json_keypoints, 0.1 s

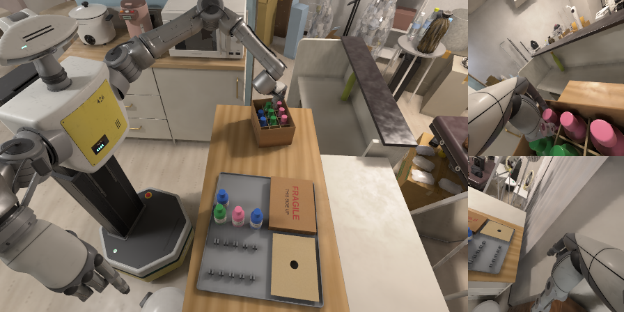R 474 -407 430, 0 0 -100, 98 -20 0, 71, tips 9 -10 133, 17 108 136, 6 47 81, -11 43 72. L 656 531 111, 5 15 -99, -33 -93 -16, 17, tips 15 -27 134, 16 -72 136, 7 -48 68, -11 -47 60. Base. Camera 737 -447 900, -19 59 -78, 95 30 0
{"right": {"points": [474.3, -406.7, 550.4, 429.7, -397.3, 430.4, 519.2, -415.8, 430.5], "thumb": [8.7, -10.2, 133.0], "index": [16.7, 107.7, 135.6], "middle": [6.5, 47.2, 80.6], "ring": [-10.6, 43.2, 71.7]}, "left": {"points": [649.5, 513.0, 229.5, 649.7, 513.4, 108.1, 661.9, 547.7, 113.8], "thumb": [14.7, -27.2, 134.1], "index": [16.4, -72.3, 135.5], "middle": [7.4, -48.2, 67.9], "ring": [-10.9, -47.0, 60.3]}, "base": [0.0, 0.0, 0.000]}

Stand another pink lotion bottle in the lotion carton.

{"right": {"points": [474.1, -406.7, 550.5, 429.4, -397.2, 430.5, 519.4, -415.7, 430.6], "thumb": [8.8, -9.9, 133.1], "index": [17.2, 112.3, 134.4], "middle": [6.2, 47.4, 81.4], "ring": [-10.7, 43.2, 71.5]}, "left": {"points": [649.5, 510.0, 253.1, 649.5, 509.6, 131.6, 662.2, 545.5, 137.6], "thumb": [14.7, -24.7, 134.1], "index": [16.4, -75.5, 135.6], "middle": [7.4, -47.7, 70.4], "ring": [-10.9, -46.0, 62.8]}, "base": [0.0, -0.1, 0.000]}
